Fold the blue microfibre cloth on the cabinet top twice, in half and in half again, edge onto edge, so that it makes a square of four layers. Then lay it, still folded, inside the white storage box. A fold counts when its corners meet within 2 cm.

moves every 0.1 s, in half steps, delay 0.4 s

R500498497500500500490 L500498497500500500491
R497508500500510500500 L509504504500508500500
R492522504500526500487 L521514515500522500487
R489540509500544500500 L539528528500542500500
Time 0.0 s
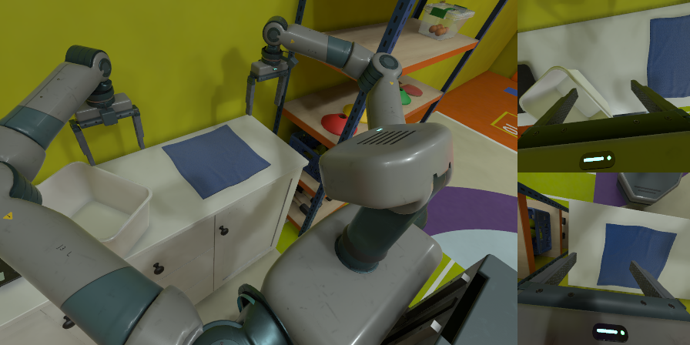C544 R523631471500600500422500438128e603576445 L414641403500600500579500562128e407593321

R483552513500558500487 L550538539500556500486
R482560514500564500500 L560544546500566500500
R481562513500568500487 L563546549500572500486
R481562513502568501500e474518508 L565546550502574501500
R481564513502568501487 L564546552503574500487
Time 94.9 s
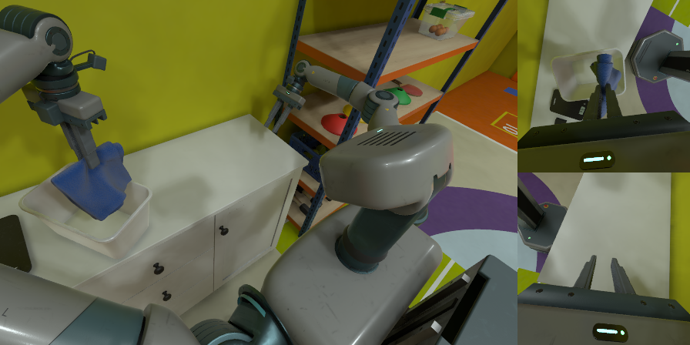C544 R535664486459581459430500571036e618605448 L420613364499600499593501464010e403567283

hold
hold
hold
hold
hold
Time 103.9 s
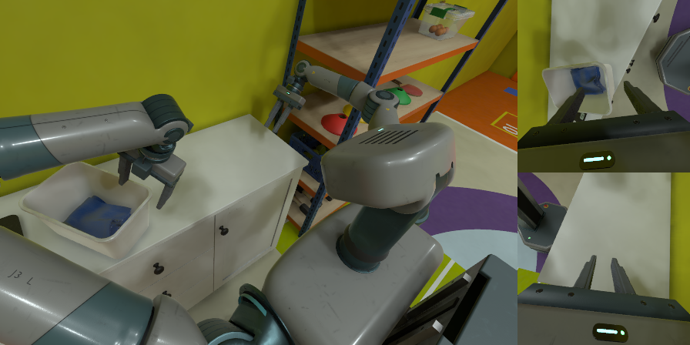C544 R535664486458581459430500571036e618605448 L442634363468594512587534465081e407564294

L423558503492500477500
L454576501495500486500
L483588500498500493500
L496594499
L500596500500500497500
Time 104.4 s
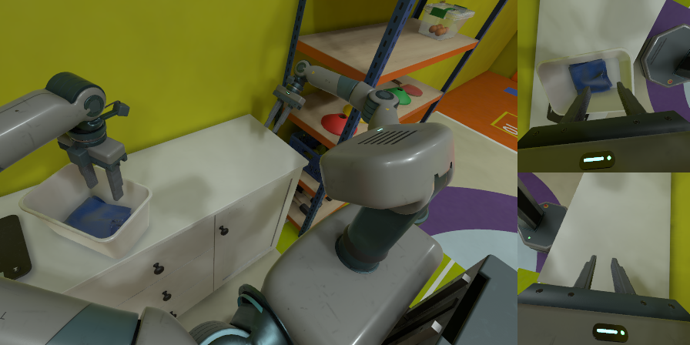C544 R535664486458581459430500571036e618605448 L419638365493600503593508463063e399577282

L501594498500500497500e490546507
L500586497501498496500e492540507
L500572497
L501548498500500497500
L501522498
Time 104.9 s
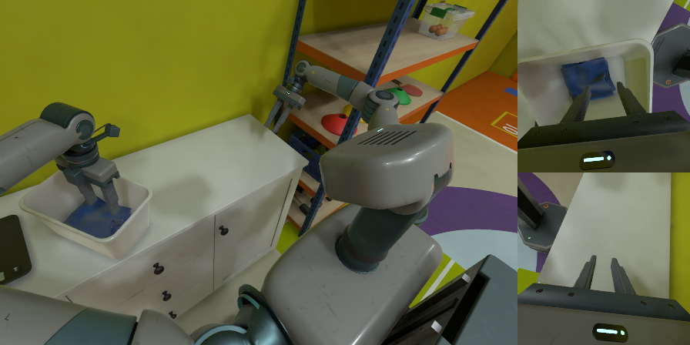C544 R535664486458581459430500571036e618605448 L415656365498600501593502463063e396587282

hold
hold
hold
L500512497502500501500
L501528496
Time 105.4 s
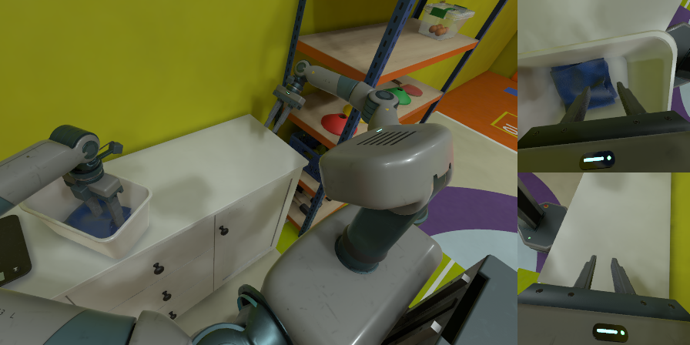C544 R535664486459581459430500571036e618605448 L415668365500600500593500463063e394593283

L499542494502500504500
L499546494
L499542494
L501536496
L501532496
L501528498
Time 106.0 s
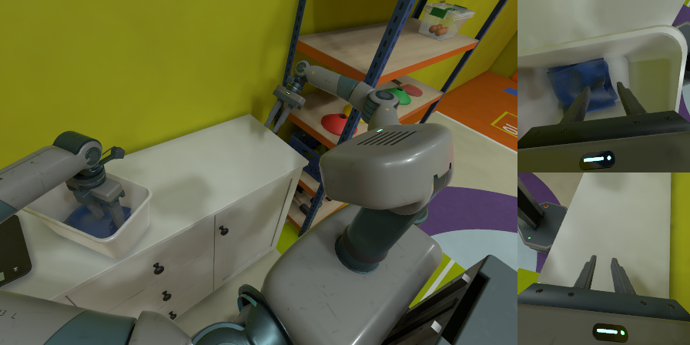C544 R535664486458581459430500571036e618605448 L415672365499600501593501463063e394595283

L501520498
hold
hold
hold
L496504499500500503497
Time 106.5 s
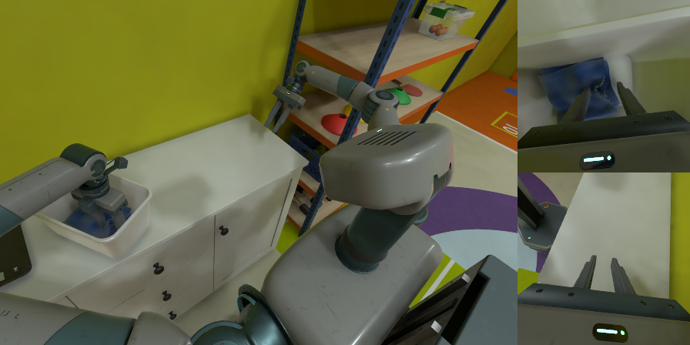C544 R535664486459581459430500571036e618605448 L415680365498600501593502463063e393599283

L490506500499500504488
L487506501501500506500
L486506502502498507490
L486504502504498508500e502492507
L486504502503498510490e501496506
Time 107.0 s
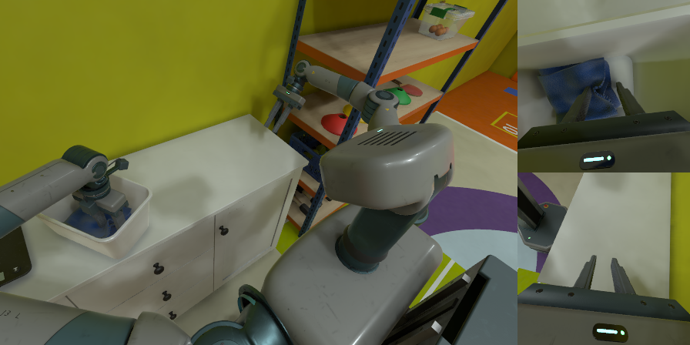C544 R535664486458581459430500571036e618605448 L415680365497600502593503463051e393600283

L486502502502500507490e500496503
L486502502502500504491
L486502502
L487502501500500500490
L489502502498500496490
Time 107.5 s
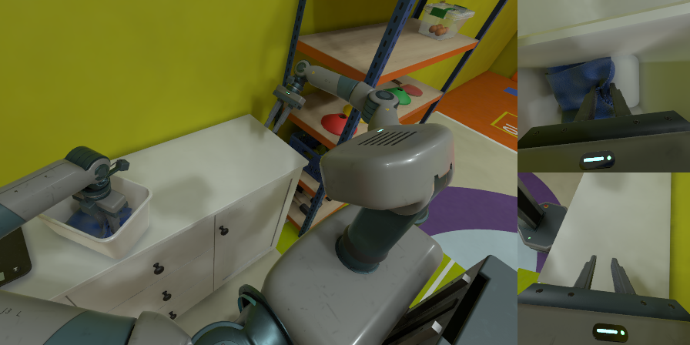C544 R535664486458581459430500571036e618605448 L413681366491600503593509464031e394599283

L492502501496500495493
L493502500498500496493
L494502498500498497494
L497504498500500500494
L497504498500500500495
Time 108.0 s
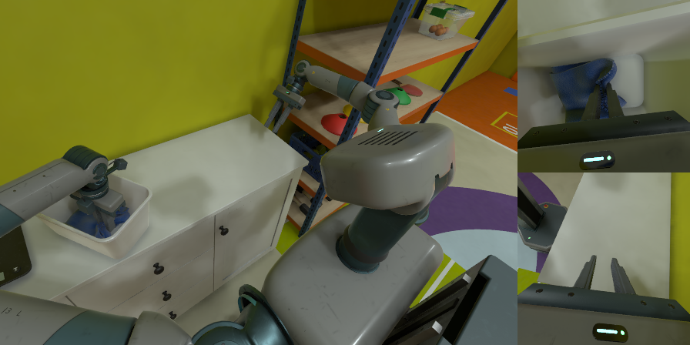C544 R535664486458581459430500571036e618605448 L410681367491600504593510464011e394599283

hold
hold
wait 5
L498486496498500499500
L496468495498500496500
L492448494
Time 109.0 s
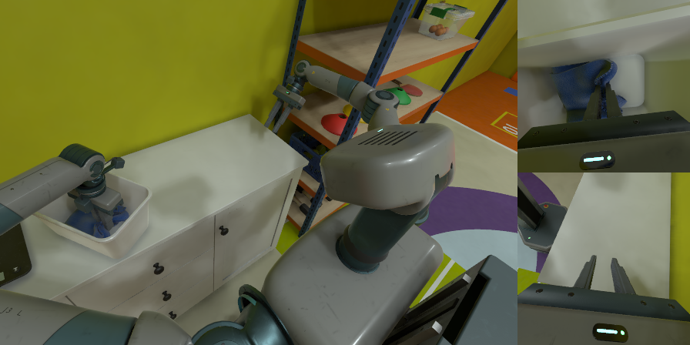C544 R535664486458581459430500571036e618605448 L410680367492600503593508464010e394599284

L490434493499500494500
L486428495
L482428497e506468499
L478434499
L478442499
L486460499
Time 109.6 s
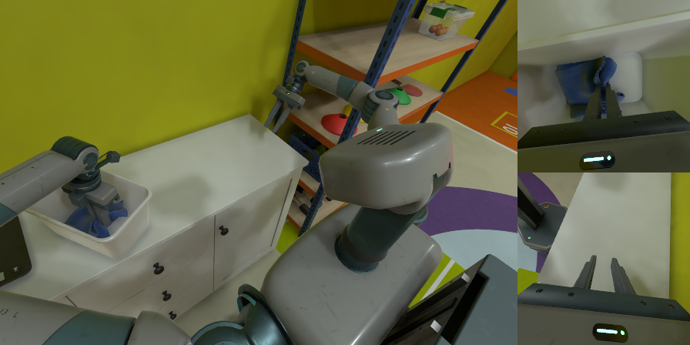C544 R535664486459581459430500571036e618605448 L408674367494600502593506464010e394596282

hold
hold
hold
hold
hold
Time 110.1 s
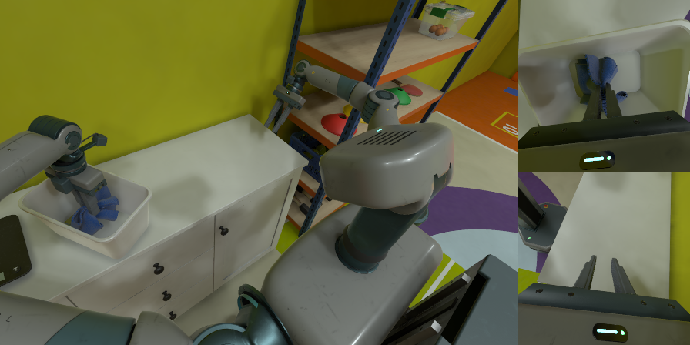C544 R535664486458581459430500571036e618605448 L405662367496600502593505464010e395591281

hold
hold
hold
hold
hold
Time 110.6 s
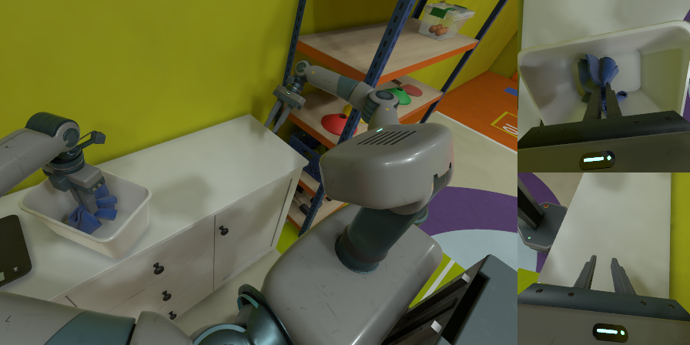C544 R535664486459581459430500571036e618605448 L404661367496600502593505464010e395591281

hold
L514500498
L528504498500502500500
L544508497
L550512497
L550518497
